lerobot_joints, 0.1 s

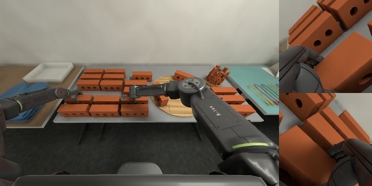R joints 80 4 -115 71 47 -57 89, 585 40 74, -2 -3 -100, 100 3 -2, 53, tips 12 7 105, 18 73 105, 3 73 105, -10 73 103, -23 74 92. L joints 79 60 -116 63 105 -21 -2, 583 475 72, -2 -2 -100, -100 1 2, 54, tips 13 -8 105, 18 -74 106, 3 -75 105, -11 -75 102, -24 -74 91. Torso joints 731. Base. Head 0 49. Camera 133 3 660, 66 0 -75, 0 -100 0
{"right_j1.pos": 80.1, "right_j2.pos": 4.1, "right_j3.pos": -114.5, "right_j4.pos": 71.0, "right_j5.pos": 47.0, "right_j6.pos": -56.7, "right_j7.pos": 88.6, "right_grip.pos": 66, "right_thumb_x.pos": 12.1, "right_thumb_y.pos": 6.8, "right_thumb_z.pos": 104.7, "right_index_x.pos": 17.6, "right_index_y.pos": 72.6, "right_index_z.pos": 105.4, "right_middle_x.pos": 2.9, "right_middle_y.pos": 73.1, "right_middle_z.pos": 105.4, "right_ring_x.pos": -10.5, "right_ring_y.pos": 73.2, "right_ring_z.pos": 102.5, "right_little_x.pos": -23.1, "right_little_y.pos": 74.2, "right_little_z.pos": 92.0, "left_j1.pos": 79.4, "left_j2.pos": 60.3, "left_j3.pos": -115.7, "left_j4.pos": 63.1, "left_j5.pos": 105.4, "left_j6.pos": -20.6, "left_j7.pos": -2.4, "left_grip.pos": 66, "left_thumb_x.pos": 12.5, "left_thumb_y.pos": -8.5, "left_thumb_z.pos": 104.6, "left_index_x.pos": 17.6, "left_index_y.pos": -74.5, "left_index_z.pos": 105.5, "left_middle_x.pos": 3.4, "left_middle_y.pos": -74.7, "left_middle_z.pos": 105.4, "left_ring_x.pos": -10.8, "left_ring_y.pos": -74.7, "left_ring_z.pos": 102.4, "left_little_x.pos": -23.9, "left_little_y.pos": -73.7, "left_little_z.pos": 91.2, "t1.pos": 731.4, "forward.pos": 0.0, "left.pos": 0.0, "turn_left.pos": 0.0, "pan.pos": 0.0, "tilt.pos": 48.8}

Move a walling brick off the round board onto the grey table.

{"right_j1.pos": 79.8, "right_j2.pos": 3.9, "right_j3.pos": -114.5, "right_j4.pos": 70.7, "right_j5.pos": 46.8, "right_j6.pos": -56.6, "right_j7.pos": 88.6, "right_grip.pos": 48, "right_thumb_x.pos": 12.5, "right_thumb_y.pos": 50.8, "right_thumb_z.pos": 90.8, "right_index_x.pos": 16.6, "right_index_y.pos": 47.7, "right_index_z.pos": 101.4, "right_middle_x.pos": 4.0, "right_middle_y.pos": 60.2, "right_middle_z.pos": 103.3, "right_ring_x.pos": -9.9, "right_ring_y.pos": 66.5, "right_ring_z.pos": 101.8, "right_little_x.pos": -23.5, "right_little_y.pos": 73.5, "right_little_z.pos": 92.1, "left_j1.pos": 78.7, "left_j2.pos": 60.0, "left_j3.pos": -115.5, "left_j4.pos": 62.6, "left_j5.pos": 105.7, "left_j6.pos": -20.3, "left_j7.pos": -2.8, "left_grip.pos": 48, "left_thumb_x.pos": 14.2, "left_thumb_y.pos": -52.5, "left_thumb_z.pos": 89.6, "left_index_x.pos": 18.0, "left_index_y.pos": -49.6, "left_index_z.pos": 102.5, "left_middle_x.pos": 4.2, "left_middle_y.pos": -61.8, "left_middle_z.pos": 104.0, "left_ring_x.pos": -10.0, "left_ring_y.pos": -69.6, "left_ring_z.pos": 102.4, "left_little_x.pos": -24.1, "left_little_y.pos": -69.1, "left_little_z.pos": 92.1, "t1.pos": 731.5, "forward.pos": 0.0, "left.pos": 0.1, "turn_left.pos": 0.0, "pan.pos": 0.0, "tilt.pos": 48.8}
